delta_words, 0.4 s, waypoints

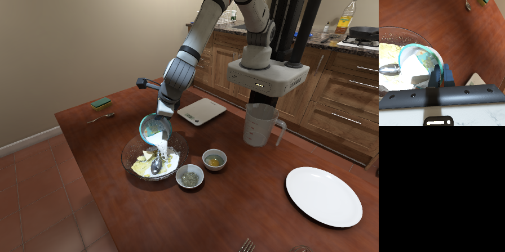R -127 371 541, -42 83 37, 0 -40 92, 7. Camera 532, -2 62 79, 100 3 0

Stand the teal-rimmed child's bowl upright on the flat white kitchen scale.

R right 10 up 6 near 18 tipaway 11 tipleft 7 close 7
